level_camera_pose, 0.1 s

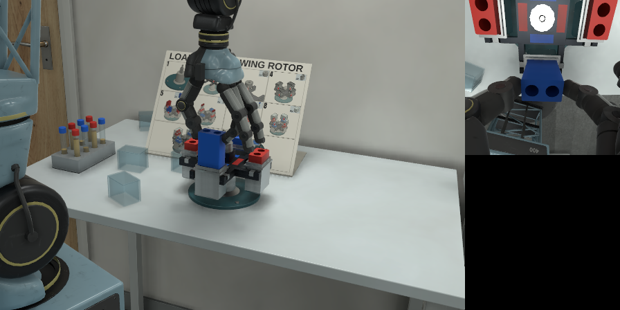R -31 338 1019, 1 100 0, 91 0 -42, 46, tips 0 -36 176, 30 95 177, 0 33 178, -30 95 176. Base. Camera 514, 1 36 93, 100 -3 0
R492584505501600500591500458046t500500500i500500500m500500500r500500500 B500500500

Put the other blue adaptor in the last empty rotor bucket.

R492585505501600500591500458031t500508498i500501500m500488497
